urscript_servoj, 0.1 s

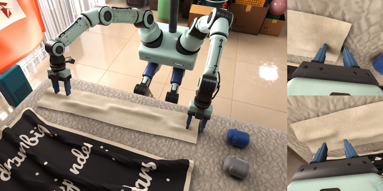R joints 13 41 -3 44 -6 63 -22, 546 -381 619, 25 5 -97, -6 100 3, 53. L joints -1 31 -8 77 -14 41 1, 511 275 577, 26 -2 -96, -5 100 -4, 52. Torso joints 30. Camera 1129 247 1380, -65 -23 -72, -33 94 0
servoj([0.2205, 0.7159, -0.0597, 0.7600, -0.0991, 1.1074, -0.3837]) # right
rq_move(111) # right
servoj([-0.0092, 0.5465, -0.1430, 1.3461, -0.2469, 0.7182, 0.0132]) # left
rq_move(114) # left
set_torso([0.030])

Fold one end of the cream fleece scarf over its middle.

servoj([0.2202, 0.7183, -0.0599, 0.7561, -0.0992, 1.1094, -0.3834]) # right
servoj([-0.0080, 0.5545, -0.1443, 1.3448, -0.2478, 0.7133, 0.0147]) # left
